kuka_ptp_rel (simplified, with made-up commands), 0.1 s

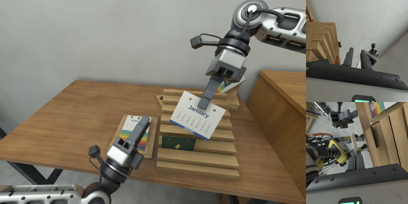R joints 121 74 -108 110 -45 90 -13, 338 -245 262, -22 52 -83, 71 -49 -50, 1. L joints 68 21 -114 111 107 62 -152, 391 -109 194, 55 -75 38, -38 18 91, 22. Torso joints 488. Base. Head -21 37. Camera 122 -31 476, 75 -28 -60, -35 -94 0

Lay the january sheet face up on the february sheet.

R: PTP_REL {A1 -1.03, A2 -1.27, A3 0.23, A4 -2.04, A5 3.96, A6 -1.51, A7 0.44}
R: GRIP(0.2)
L: PTP_REL {A1 0.38, A2 -0.78, A3 -0.69, A4 -0.46, A5 -5.01, A6 1.09, A7 1.14}
SET_torso({t1 2.6})
